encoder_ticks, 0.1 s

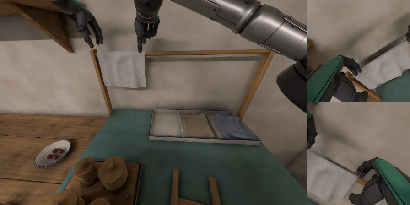R joints 119 -4 -72 59 55 -70 60, 609 174 402, 38 27 -88, 90 13 42, 48, tips 15 16 125, 23 79 126, 6 78 125, -10 40 66, -22 39 59. L joints 126 54 -75 72 79 -89 26, 582 355 414, 14 -7 -99, -98 -13 -13, 48, tips 15 -15 124, 23 -78 125, 6 -78 125, -10 -40 66, -21 -39 60. Torso joints 243. Base. Head 13 24. Camera 148 20 428, 83 20 -52, 22 -98 -3
3402,2006,1228,2725,2677,1249,2735,48,15,16,125,23,79,126,6,78,125,-10,40,66,-22,39,59,3482,2658,1196,2869,2947,1030,2340,48,15,-15,124,23,-78,125,6,-78,125,-10,-40,66,-21,-39,60,243,0,0,2048,2191,2321

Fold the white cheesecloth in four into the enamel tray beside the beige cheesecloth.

3402,2021,1212,2739,2691,1272,2752,48,15,16,125,23,79,126,6,79,125,-10,40,66,-21,39,59,3486,2641,1183,2859,2925,1023,2330,48,15,-15,124,23,-78,125,6,-78,125,-10,-40,66,-21,-39,60,245,0,0,2048,2191,2321
